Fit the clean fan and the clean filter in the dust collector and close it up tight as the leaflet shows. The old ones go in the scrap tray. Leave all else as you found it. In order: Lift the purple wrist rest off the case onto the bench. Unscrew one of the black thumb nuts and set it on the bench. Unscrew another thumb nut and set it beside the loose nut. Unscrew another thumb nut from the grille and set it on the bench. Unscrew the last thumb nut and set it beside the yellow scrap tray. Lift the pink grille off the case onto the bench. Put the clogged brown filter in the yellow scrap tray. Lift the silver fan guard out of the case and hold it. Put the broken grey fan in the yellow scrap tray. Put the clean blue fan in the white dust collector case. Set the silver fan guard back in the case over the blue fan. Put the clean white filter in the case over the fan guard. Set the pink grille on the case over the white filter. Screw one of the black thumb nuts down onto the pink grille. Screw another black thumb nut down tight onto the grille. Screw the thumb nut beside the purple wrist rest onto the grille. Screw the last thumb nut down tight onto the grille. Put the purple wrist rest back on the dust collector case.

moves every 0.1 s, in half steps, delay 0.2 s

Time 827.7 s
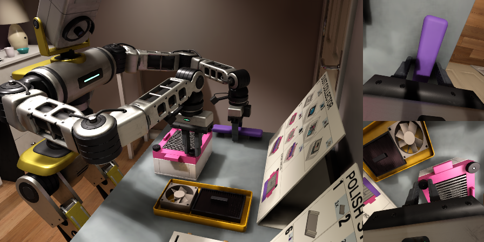C525 R500614442500600500416500555023e453570389 L543635504500600500536500593058e501579562

R500500500500574500500
R500500500500574500500
R500500500500576500500
R500500500500576500500
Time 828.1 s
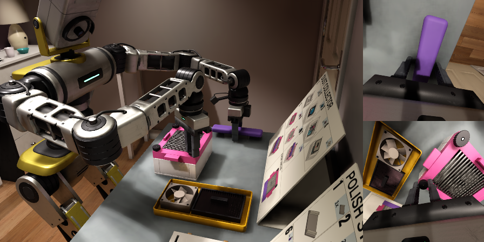C525 R500614442500600500459500591023e453571389 L543635504500600500536500593058e501579562

R500500500500576500500
R498500499500574500500
R498500499500574500500
R498500499499576502500
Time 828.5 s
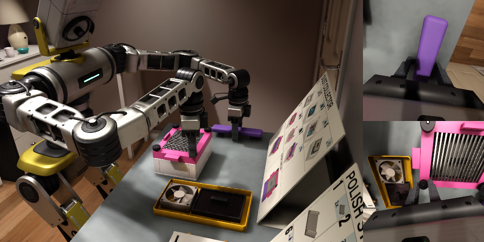C525 R500614442500600500515500599023e453571389 L543635504500600500536500593058e501579562

R500500500499576502500
R500500500500576500500
R500500500498576499500
R498500499500574500500
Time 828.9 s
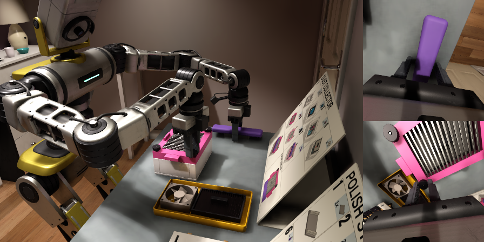C525 R500614442500600500566500575023e453572390 L543635504500600500536500593058e501579562

R498500499500574500500
R498500499500576500500
R500500500500576500500
R500500500500574500500
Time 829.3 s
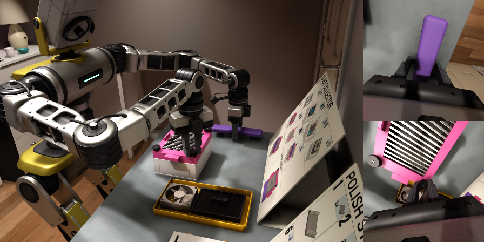C525 R500614442500600500596500528022e452573390 L543635504500600500536500593058e501579562

R500500500500558500500
R500500500499528502500
hold
R500500500500500500500
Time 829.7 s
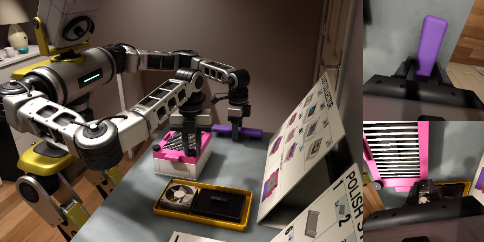C525 R500614442500600500598500482022e452574390 L543635504500600500536500593058e501579562

hold
hold
R500500500500500500514
hold
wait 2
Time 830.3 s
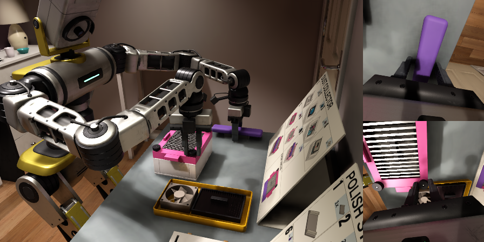C525 R500614442500600500598500481037e453574390 L543635504500600500536500593058e501579562

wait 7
R500500500500486500500
R500500500500462500500
R500500500500444500500
R500500500500438500500
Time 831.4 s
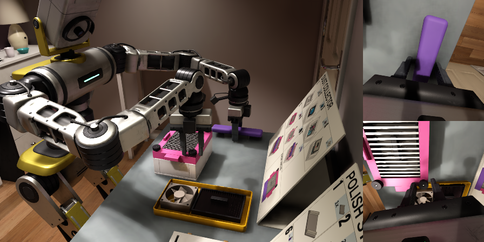C525 R500614442500600500599500489036e453574390 L543635504500600500536500593058e501579562

R500500500500438500500
R500500500500440500500
R500500500500440500500
R500500500500438500500
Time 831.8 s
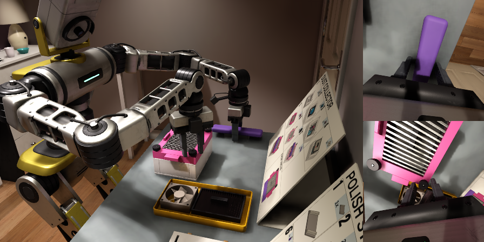C525 R500614442500600500594500534036e453573390 L543635504500600500536500593058e501579562

R500500500500438500500
R500500500500438500500
R500500500500440500500
R500500500500440500500
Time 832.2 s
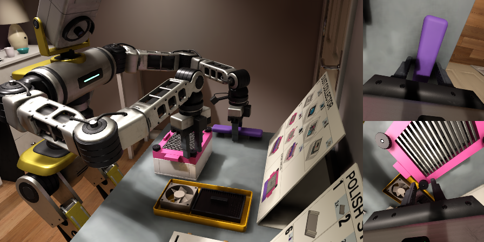C525 R500614442500600500569500573036e453572390 L543635504500600500536500593058e501579562

R500500500500438500500
R500500500500438500500
R501500498500438500500
R500500500500440500500
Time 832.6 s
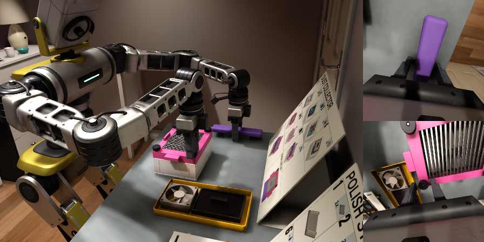C525 R500614442500600500529500596036e453571390 L543635504500600500536500593058e501579562

R500500500500440500500
R500498500502438501500
R500498500502438501500
R500500500500440500500
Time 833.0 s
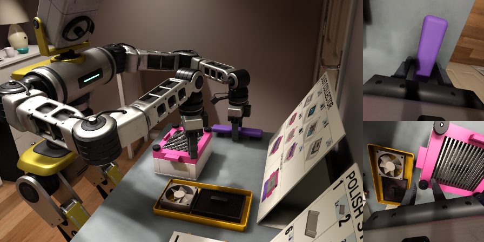C525 R500614442500600500483500599036e453571389 L543635504500600500536500593058e501579562

R499502502500440500500
R499500502500438500500
R500500500500438500500
R501500498500438500500
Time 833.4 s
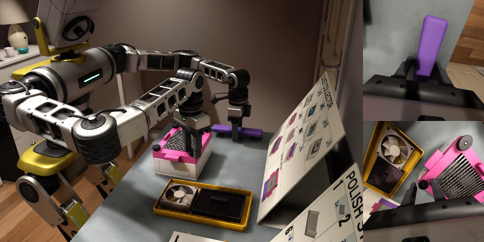C525 R500614442500600500441500580036e452570389 L543635504500600500536500593058e501579562

R501500498500438500500
R500500500500440500500
R500500500500440500500
R500500500500452500500
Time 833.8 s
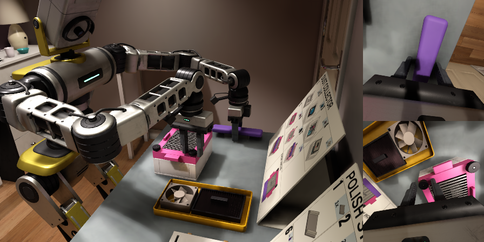C525 R500614442500600500411500545036e453569389 L543635504500600500536500593058e501579562

hold
R500500500500494500500
hold
hold
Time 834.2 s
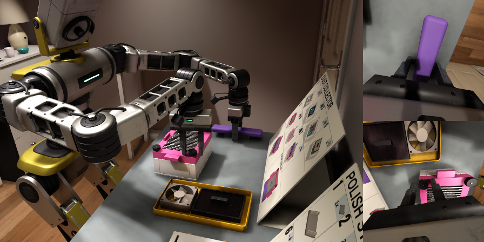C525 R500614442500600500402500519036e453569389 L543635504500600500536500593058e501579562

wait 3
R500500500500502500496
hold
R500500500500500500496
hold
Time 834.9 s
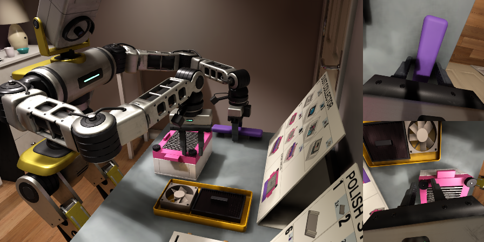C525 R500614442500600500402500519033e453569389 L543635504500600500536500593058e501579562

R500500500500500500496
hold
R500500500500500500496
hold
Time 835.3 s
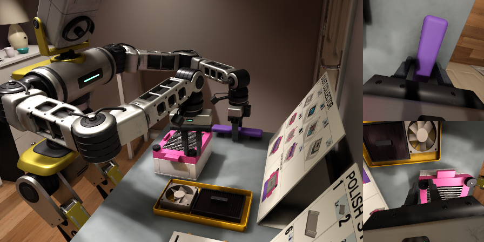C525 R500614442500600500402500519025e453569389 L543635504500600500536500593058e501579562

R500500500500500500496
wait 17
R500500500500518500500
R500500500500548500500
R500500500500570500500
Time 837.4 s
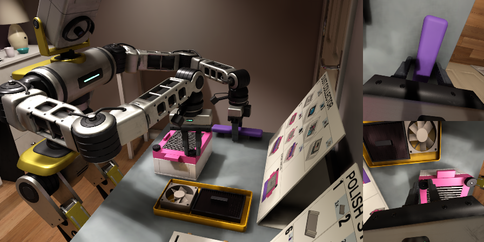C525 R500614442500600500402500519023e453569389 L543635504500600500536500593058e501579562

R500500500500578500500
R500500500500580500500
R500500500500580500500
R500500500500580500500
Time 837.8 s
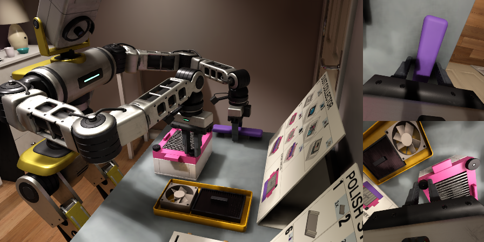C525 R500614442500600500416500555023e452570389 L543635504500600500536500593058e501579562

R500500500500580500500
R500500500500578500500
R500500500500578500500
R500500500500580500500
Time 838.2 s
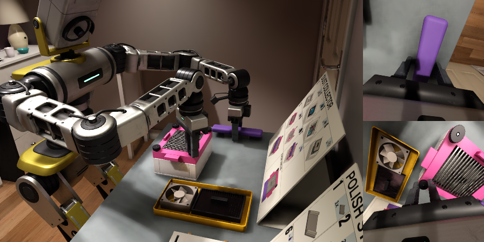C525 R500614442500600500469500595023e452570389 L543635504500600500536500593058e501579562

R500500500500580500500
R500500500500580500500
R500500500500578500500
R500500500500578500500
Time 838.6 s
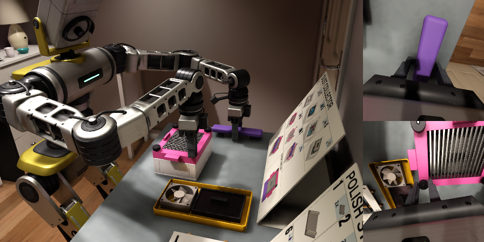C525 R500614442500600500528500596023e452571389 L543635504500600500536500593058e501579562

R500500500500580500500
R500500500500580500500
R500500500500580500500
R500500500500578500500
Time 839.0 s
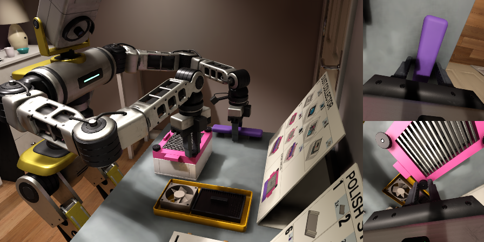C525 R500614442500600500577500563023e452572389 L543635504500600500536500593058e501579562

R500500500500578500500
R500500500499580502500
R500500500499562502500
R500500500500530500500
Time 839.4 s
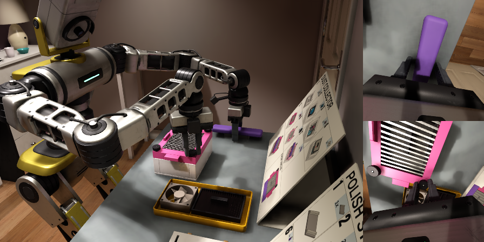C525 R500614442500600500600500509023e452573390 L543635504500600500536500593058e501579562

hold
R500500500500500500505
hold
hold
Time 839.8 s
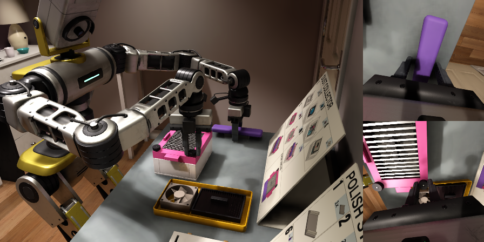C525 R500614442500600500598500481022e453573390 L543635504500600500536500593058e501579562

hold
hold
R500500500500500500515
R500500500500500500513
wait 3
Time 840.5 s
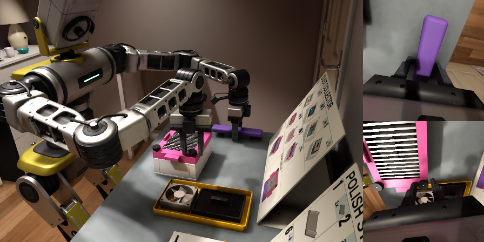C525 R500614442500600500598500481035e453573390 L543635504500600500536500593058e501579562

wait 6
R500500500500486500500
R500500500500462500500
R500500500500444500500
R500500500500438500500
R500500500500438500500
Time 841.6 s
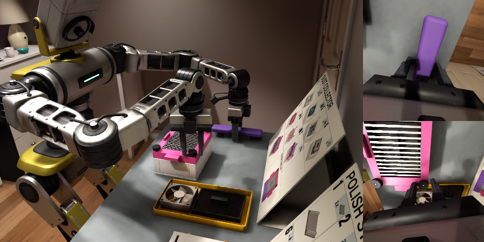C525 R500614442500600500600500494035e453573390 L543635504500600500536500593058e501579562

R500500500500440500500
R500500500500440500500
R500500500500438500500
R501500498500438500500
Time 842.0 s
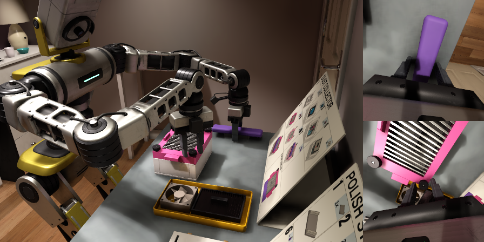C525 R500614442500600500592500539035e453572390 L543635504500600500536500593058e501579562

R501500498500440500500
R500500500500440500500
R500500500500438500500
R500500500500438500500
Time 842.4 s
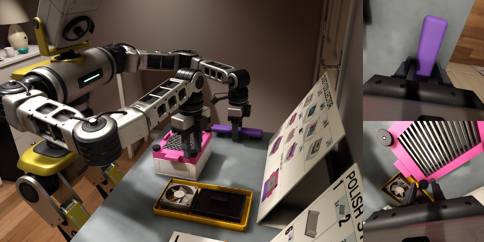C525 R500614442500600500565500576035e453571390 L543635504500600500536500593058e501579562

R500500500500438500500
R499500502500438500500
R499500502502440501500
R500500500502440501500
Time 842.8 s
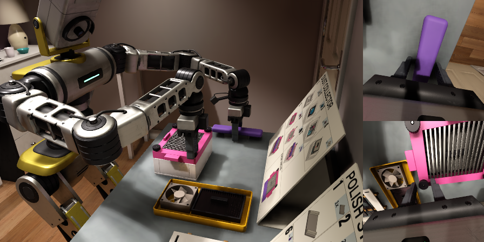C525 R500614442500600499523501597035e453571389 L543635504500600500536500593058e501579562

R501500498500438500500
R501500498500438500500
R500500500500440500500
R500500500500440500500
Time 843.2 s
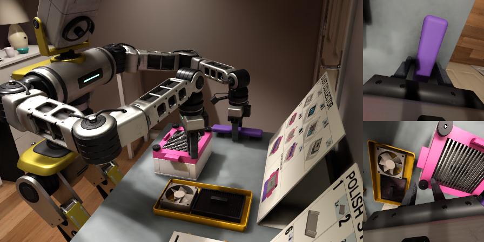C525 R500614442500600500477500597035e453570389 L543635504500600500536500593058e501579562

R500500500500438500500
R500500500500438500500
R500500500500438500500
R500500500500440500500
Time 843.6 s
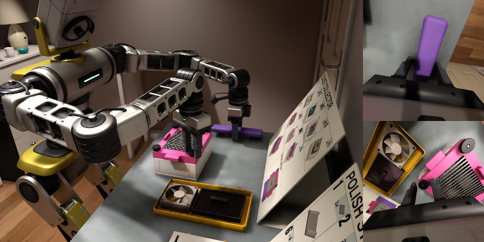C525 R500614442500600500436500577035e453569389 L543635504500600500536500593058e501579562

R500500500500440500500
R500500500500438500500
R500500500500452500500
R500500500502478501500
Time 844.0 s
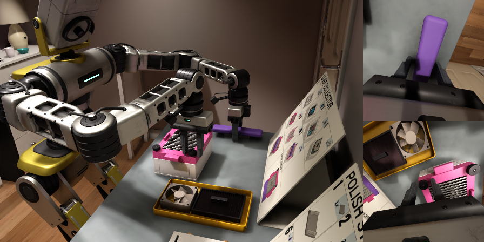C525 R500614442500600499408500540035e453569389 L543635504500600500536500593058e501579562

hold
R500500500500500500500
hold
hold
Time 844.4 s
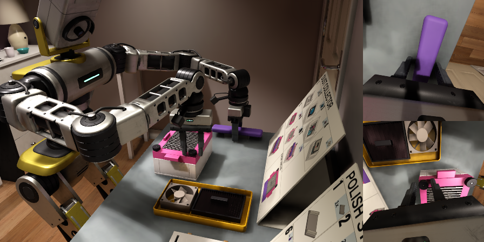C525 R500614442500600500402500519035e452569389 L543635504500600500536500593058e501579562

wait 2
R500500500500500500496
hold
R500500500500500500496
R500500500500500500496
R500500500500500500496
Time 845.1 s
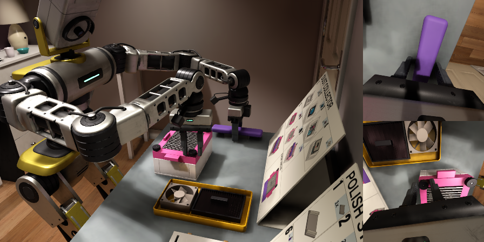C525 R500614442500600500402500519030e453569389 L543635504500600500536500593058e501579562

R500500500500500500496
R500500500500500500496
R500500500500500500496
hold
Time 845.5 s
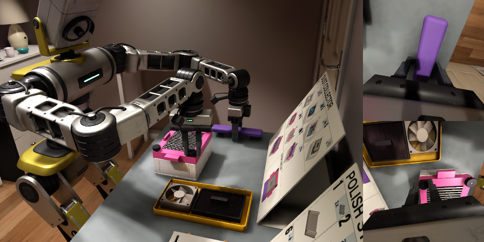C525 R500614442500600500402500519023e453569389 L543635504500600500536500593058e501579562

R500500500500500500496
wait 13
R500500500500518500500
R500500500500550500500
R500500500500572500500
R500500500500578500500
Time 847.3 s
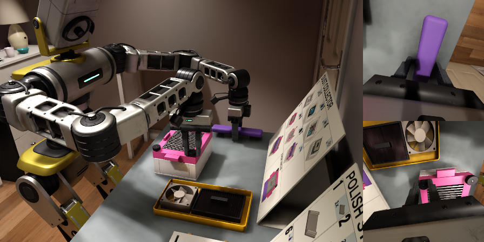C525 R500614442500600500404500529023e453569389 L543635504500600500536500593058e501579562

R500500500500578500500
R500500500500580500500
R500500500500580500500
R500500500500580500500
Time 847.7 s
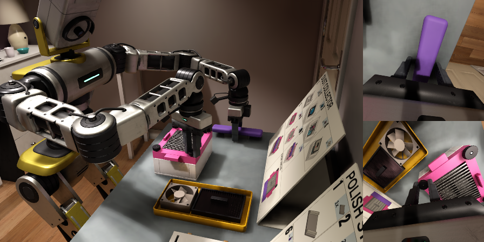C525 R500614442500600500436500577023e452569389 L543635504500600500536500593058e501579562

R500500500500578500500
R500500500500578500500
R500500500500580500500
R500500500500580500500
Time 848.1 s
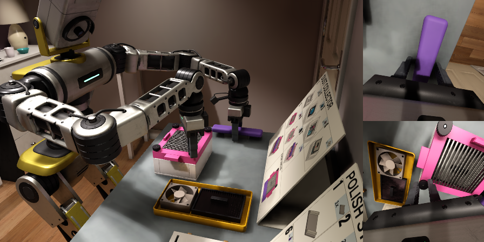C525 R500614442500600500491500600023e452570389 L543635504500600500536500593058e501579562

R498500499500580500500
R498500499500578500500
R500500500499578502500
R500500500499580502500
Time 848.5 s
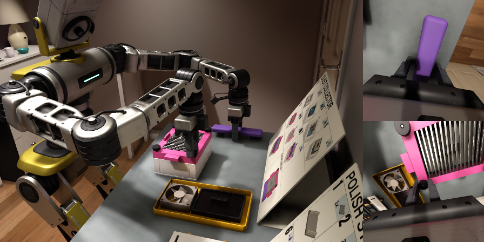C525 R500614442500600500549500587023e452571389 L543635504500600500536500593058e501579562

R500500500500580500500
R500500500500580500500
R500500500500580500505
R500500500500578500500
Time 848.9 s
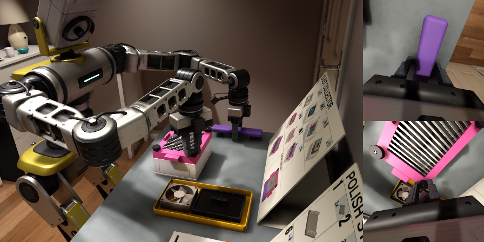C525 R500614442500600500590500545022e452571389 L543635504500600500536500593058e501579562

R498500499500578500500
R498500499500562500500
R498500499499530502500
hold
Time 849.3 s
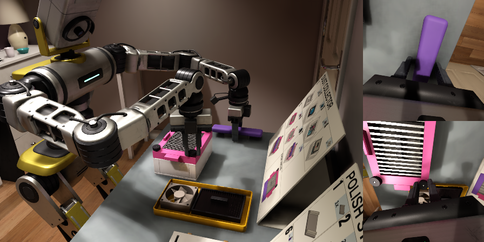C525 R500614442500600500599500488022e452572389 L543635504500600500536500593058e501579562

hold
R500500500500500500514
hold
hold
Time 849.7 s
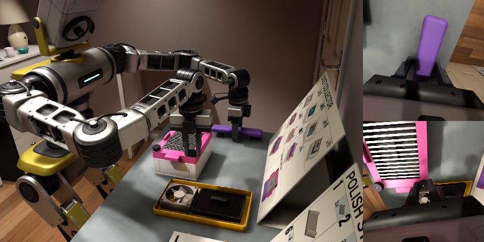C525 R500614442500600500598500481022e453572390 L543635504500600500536500593058e501579562

hold
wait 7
R500500500500486500500
R500500500500462500500
R500500500500444500500
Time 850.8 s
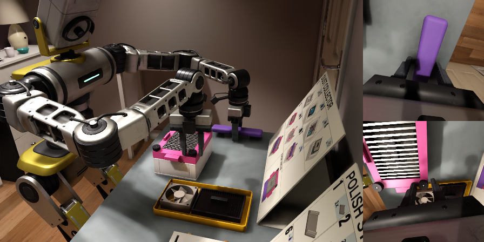C525 R500614442500600500598500481036e453572390 L543635504500600500536500593058e501579562

R500500500500438500500
R500500500500438500500
R501500498500440500500
R501500498500440500500
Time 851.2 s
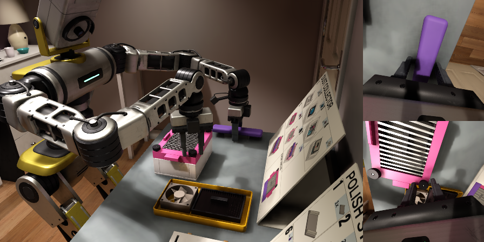C525 R500614442500600500598500517036e453572390 L543635504500600500536500593058e501579562

R498500499500438500500
R500500500500438500500
R500500500500438500500
R499500502500440500500
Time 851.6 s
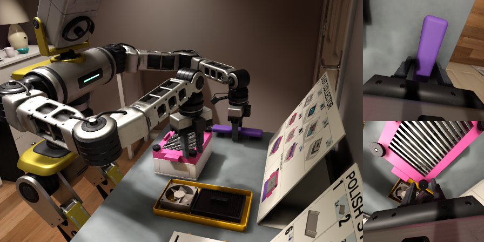C525 R500614442500600500580500559036e453571389 L543635504500600500536500593058e501579562

R499500502500440500500
R500500500500438500500
R500500500500438500500
R501500498500440500500
